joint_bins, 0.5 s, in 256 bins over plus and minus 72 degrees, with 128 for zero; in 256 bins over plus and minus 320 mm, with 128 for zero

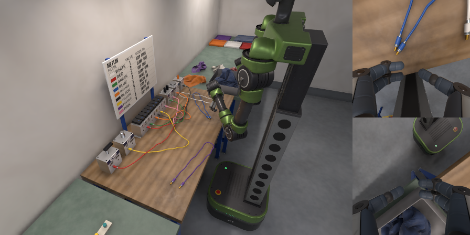R joints 60 -7 128 -41 -105 -136, 161 -524 102, -14 10 -99, 57 82 0, 27, tips 0 -22 129, 12 21 131, -12 21 130. L joints -48 2 116 36 -96 126, 301 -121 85, 0 -1 -100, -39 -92 0, 26, tips 0 22 130, 12 -21 131, -12 -21 131. Torso joints 633. Base. Camera 56 1094 969, 34 -71 -62, -91 -41 -3

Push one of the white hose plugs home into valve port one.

128 128 128 128 128 128 55 128 128 128 128 128 128 128 128 128 116 153 92 108 160 159 53 128 128 128 128 128 128 128 128 128 128 128 128 128
